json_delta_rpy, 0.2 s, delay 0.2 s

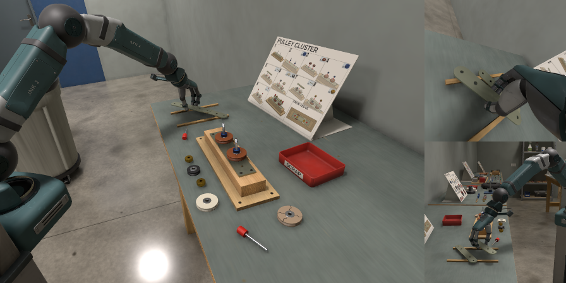R 690 -272 52, 0 0 -100, 91 -41 0, 29, tips 15 25 124, 20 68 125, 4 69 125. Base. Camera -323 -593 505, 84 20 -51, 19 -98 -7

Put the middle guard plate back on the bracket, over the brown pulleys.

{"arm": {"position": {"x": -11.1, "y": -7.2, "z": 20.9}, "rotation": {"roll": 0.2, "pitch": 0.4, "yaw": -0.9}, "grip": 0.15}}
